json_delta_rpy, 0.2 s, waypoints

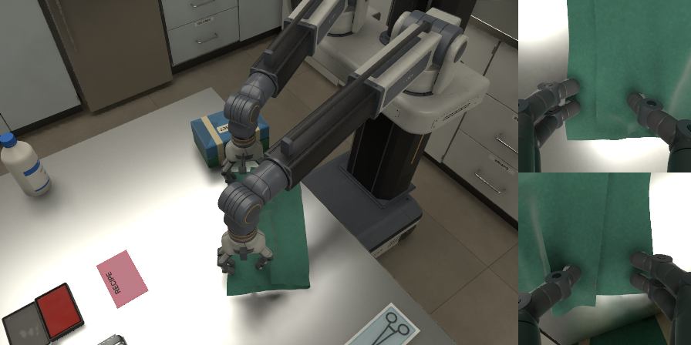R 579 105 897, 0 1 -100, 84 -55 -1, 46, tips 0 -31 145, 12 32 146, -12 33 146. L 722 322 898, -1 0 -100, -84 54 1, 45, tips 0 30 146, 12 -32 147, -12 -31 147. Camera 963 734 1810, -36 -53 -77, -82 57 0

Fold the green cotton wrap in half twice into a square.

{"right": {"position": {"x": -2.0, "y": 0.9, "z": -1.8}, "rotation": {"roll": 0.0, "pitch": 0.1, "yaw": 0.0}, "grip": 0.45, "thumb": {"thumb_x": 0.0, "thumb_y": -5.4, "thumb_z": 0.0}, "index": {"index_x": 0.0, "index_y": 5.9, "index_z": 0.0}, "middle": {"middle_x": 0.0, "middle_y": 5.9, "middle_z": 0.0}}, "left": {"position": {"x": -1.5, "y": 0.7, "z": -2.5}, "rotation": {"roll": 0.0, "pitch": 0.1, "yaw": 0.0}, "grip": 0.43, "thumb": {"thumb_x": 0.0, "thumb_y": 3.4, "thumb_z": -0.1}, "index": {"index_x": 0.0, "index_y": -6.4, "index_z": 0.0}, "middle": {"middle_x": 0.0, "middle_y": -7.5, "middle_z": -0.1}}}
